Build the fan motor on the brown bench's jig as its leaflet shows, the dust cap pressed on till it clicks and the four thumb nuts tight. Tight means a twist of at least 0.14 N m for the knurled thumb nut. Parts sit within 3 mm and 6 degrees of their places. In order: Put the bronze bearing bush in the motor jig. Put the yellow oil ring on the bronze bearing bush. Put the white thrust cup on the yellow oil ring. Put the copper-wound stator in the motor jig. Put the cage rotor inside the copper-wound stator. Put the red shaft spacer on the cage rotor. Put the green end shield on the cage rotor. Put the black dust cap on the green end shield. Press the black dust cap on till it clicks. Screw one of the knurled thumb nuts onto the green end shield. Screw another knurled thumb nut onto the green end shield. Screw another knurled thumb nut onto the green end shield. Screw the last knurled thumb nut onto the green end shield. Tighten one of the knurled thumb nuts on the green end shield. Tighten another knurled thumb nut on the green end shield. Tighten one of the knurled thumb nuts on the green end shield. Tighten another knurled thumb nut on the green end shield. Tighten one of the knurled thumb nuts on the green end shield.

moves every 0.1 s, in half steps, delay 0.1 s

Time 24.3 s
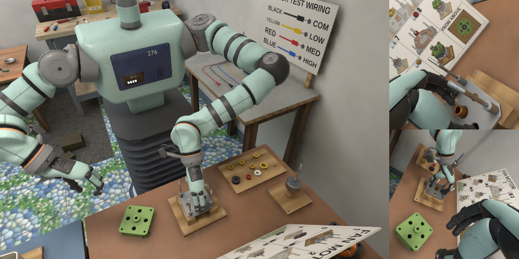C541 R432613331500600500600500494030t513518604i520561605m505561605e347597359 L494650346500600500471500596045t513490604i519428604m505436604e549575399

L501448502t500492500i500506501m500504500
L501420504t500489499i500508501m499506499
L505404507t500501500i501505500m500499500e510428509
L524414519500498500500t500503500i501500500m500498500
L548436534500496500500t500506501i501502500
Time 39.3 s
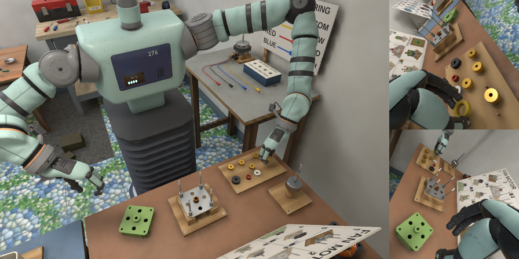C541 R432613331500600500600500494030t513518604i520561605m505561605e347597359 L555651386501600501570499571021t513477604i520443605m506445605e576550446

hold
hold
L501496502
L501496502500498500500
L498494501500492500500
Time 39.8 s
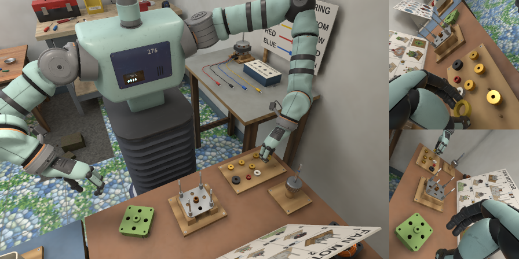C541 R432613331500600500600500494030t513518604i520561605m505561605e348597360 L555649386501600501570499571021t513477604i520443605m506445605e577549447

L496492501500484500500e500498506
L494490500500474500500
L496490499499468498500
L494488500499464498500
L493488498500464500500
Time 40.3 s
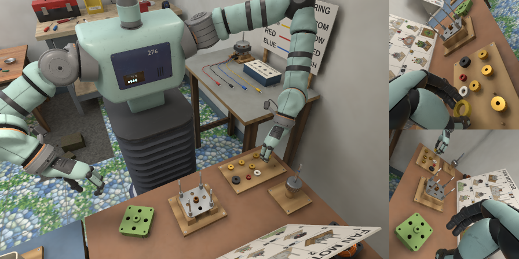C541 R432612331500600500600500494030t513518604i520561605m505561605e348597359 L554648385501600502556498583021t513477604i520443605m506445605e576547448

L493488498498464501500
L494488500498464501500e496492501
L494488500500464500500
L496490499500464500500e502502506
L496488499498464501500e507512514
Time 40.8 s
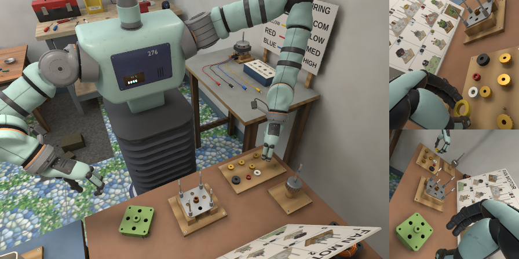C541 R432613331500600500600500494030t513518604i520561605m505561605e347597359 L553646384500600501523499597021t513477604i520443605m506445605e575543448

L494488500498464501500e508518516
L492488501499464498500e509522514
L491488499499464498500e508524510
L485484493498464501500e505520496
L476484485498466501500e503518480
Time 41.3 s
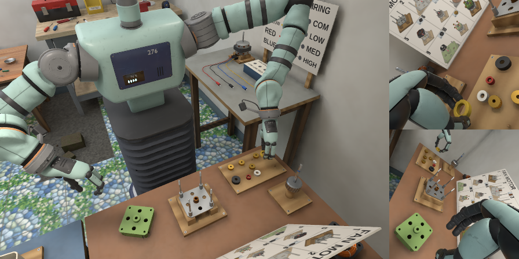C541 R432612331500600500600500494030t513518604i520561605m505561605e348597359 L551643384500600500488500599020t513477604i520443605m506445605e577547452

L456474471500478500500
L434470460500492500500
L426468454
L426468454e470480422
L428468454
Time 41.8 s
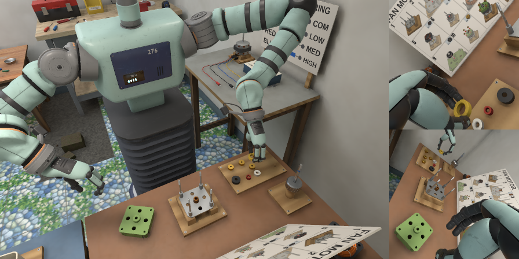C541 R432613331500600500600500494030t513518604i520561605m505561605e348597360 L538637375500600500471500596020t513477604i520443605m506445605e574548439

L428466454
L428464454
L429468456e446474432
L427476456
L426482454
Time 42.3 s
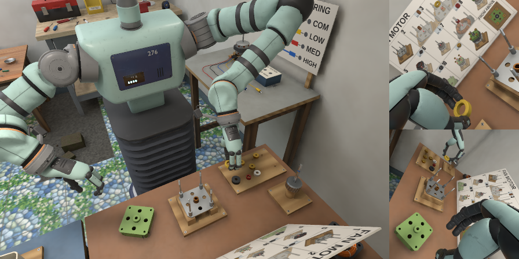C541 R432613331500600500600500494030t513518604i520561605m505561605e347597359 L518628361500600500471500596020t513477604i520443605m506445605e561541418

L426488454
L427496458
L436514464
L450532473
L474550486
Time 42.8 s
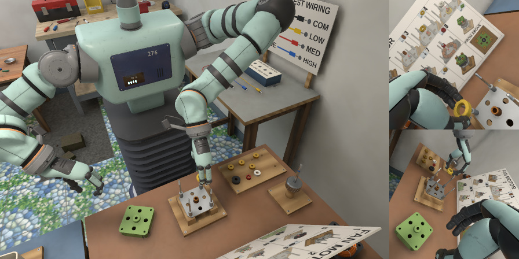C541 R432613331500600500600500494030t513518604i520561605m505561605e347597359 L497628349500600501471499596020t513477604i520443605m506445605e545541402

L495560498e487546477
L503556501
L503544503
L502526506
L501506504
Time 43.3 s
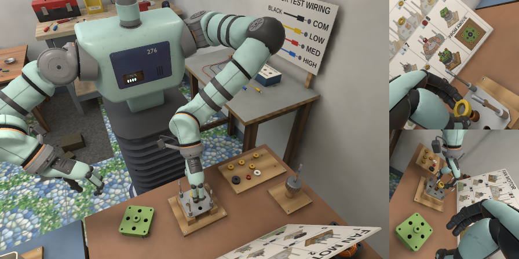C541 R432613331500600500600500494030t513518604i520561605m505561605e348597360 L494643346500600501472499596020t512477604i520443605m506445605e540553395

hold
L501496502
L501498502
L501508504
L502518506
L501522504
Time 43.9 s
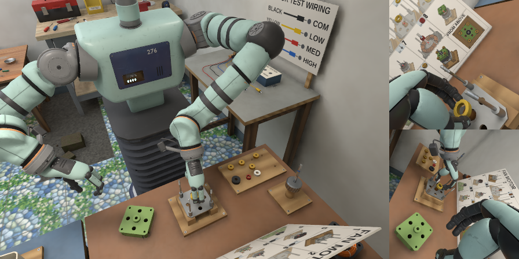C541 R432613331500600500600500494030t513518604i520561605m505561605e348597360 L494645347500600500472500596020t512477604i520443605m506445605e540555395

L501522502
L501512502
hold
hold
hold
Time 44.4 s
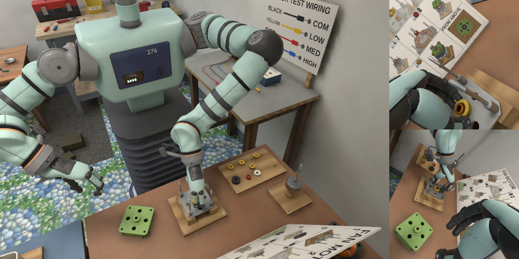C541 R432613331500600500600500494030t513518604i520561605m505561605e348597360 L494649347500600500472500596020t512477604i520443605m506445605e540559394

hold
L503498503
hold
hold
hold
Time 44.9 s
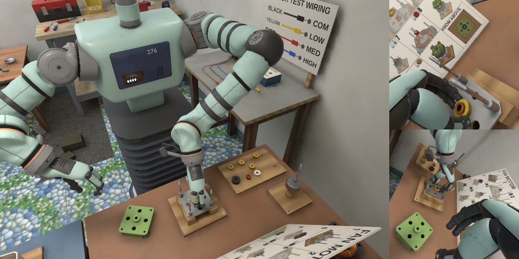C541 R432613331500600500600500494030t513518604i520561605m505561605e348597360 L494649347500600500472500596020t512477604i520443605m506445605e541559394

Lt500496499i500502499m500503499
Lt500499500i500500501m500501500
Lt500501500i500499500m500499500
Lt500502500i500498500m500498500
Lt500502500i500497500m500497500
Lt500502500i500496500m500497500
Lt500504500i500494500m500493500
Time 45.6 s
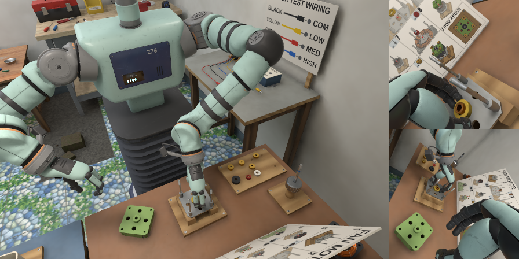C541 R432613331500600500600500494030t513518604i520561605m505561605e348597360 L494649347500600500472500596024t512479604i520442605m506444605e541559394

Li500494500
Lt500503500i500495500m500496500
Li500496500m500499500
L501486504
L501466504t501501500
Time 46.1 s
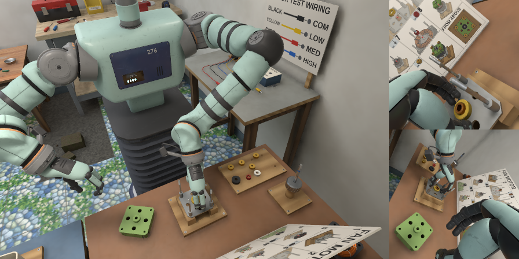C541 R432613331500600500600500494030t513518604i520561605m505561605e348597360 L494649347500600500472500596034t512483604i520435605m506437605e541559394

L501442502i500503500
L499420503i500504500e499434515
L509412507500502500500
L525416516500508500500
L549440529500516500500
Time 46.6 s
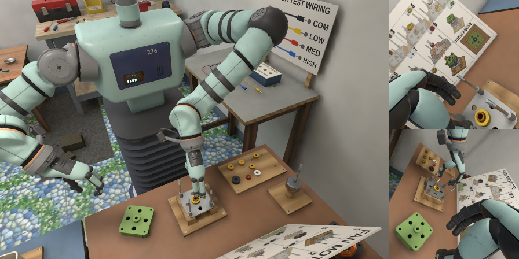C541 R432613331500600500600500494030t513518604i520561605m505561605e348597360 L495633347500600500472500596034t513484604i520436605m506437605e542545399

L572476540500522500500
L583506547502526499500
L585522548502528499500
L581532547500528500500
L576540547500528500500e554528574
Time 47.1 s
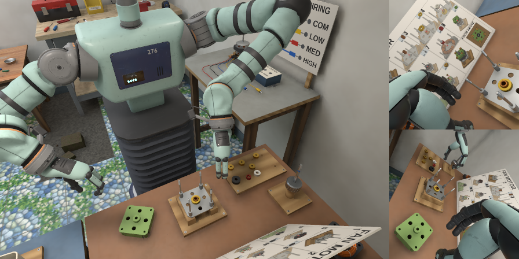C541 R432613331500600500600500494030t513518604i520561605m505561605e348597360 L514628357500600500493500600034t513484604i520437605m506437605e562543418

L574544546500528500500
L573546544500528500500
L575544543500526500500
L575544543500526500500
L564538536500524500500
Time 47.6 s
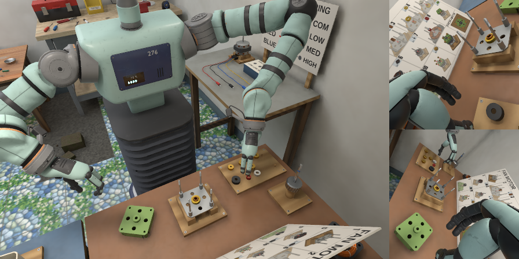C541 R432613331500600500600500494030t513518604i520561605m505561605e347597359 L535641369500600500520500598034t513484604i520437605m506437605e575550438

L546526528502518499500
L528514518502510499500
hold
hold
L499498503
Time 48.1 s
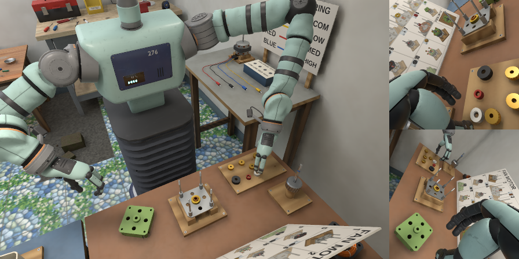C541 R432613331500600500600500494030t513518604i520561605m505561605e347597359 L546648376500600500534500594034t513484604i520437605m506437605e576550443

L499498503
L498504501t500499500m500501500
L498516501t500495500i500503500m500503500
L498528501t500499500i500501500m499500500
L499532503t500495500i500503500m500502500
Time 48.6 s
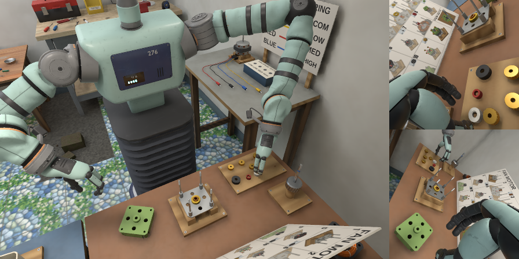C541 R432613331500600500600500494030t513518604i520561605m505561605e347597359 L546650376500600500534500594032t513483604i520437605m506438605e576552442

L499530503t500502500i501500500m500499500
L501524502i500499500
L501516502i500499500
hold
L499498503
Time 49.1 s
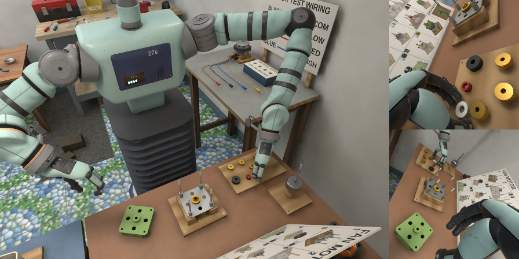C541 R432613331500600500600500494030t513518604i520561605m505561605e347597359 L546657375500600500534500594031t513482604i520438605m506438605e578560442

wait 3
Lt500498500i500502500m500502500
Lt500495500i500504500m500504500
Li500504500m500505500
Lt500496500i500504500m500504500
Lt500497500i500504500m500504500
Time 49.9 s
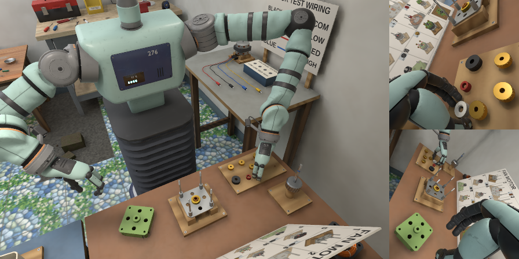C541 R432613331500600500600500494030t513518604i520561605m505561605e347597359 L546658376500600500534500594026t513479604i520441605m506441605e578561442

Lt500497500i500504500m500505500
Lt500497500i500505500
Lt500497500i500505500m500505500
L501494502t500501500i500501500m500505500
L499492503t500499500i500501500m500501500
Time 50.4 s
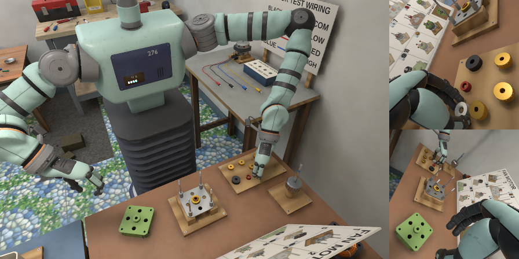C541 R432613331500600500600500494030t513518604i520561605m505561605e347597359 L546658376500600500534500594017t513477605i520446606m506448605e578561442

L499490503t500495499i499502499m500501499
L499482503t501489497i499505498m500502498
L499476503t500491498i499504499
L498472501i500504499
L498470501m500503499
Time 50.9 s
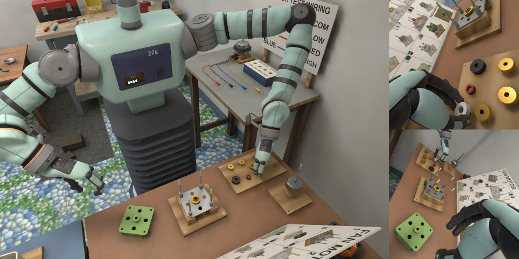C541 R432613331500600500600500494030t513518604i520561605m505561605e347597359 L546654376500600500534500594016t513476604i520447605m506448605e577557443

L498476501t501492498i499505499
L499484503m499504499
L501490502
Lt501491498
hold
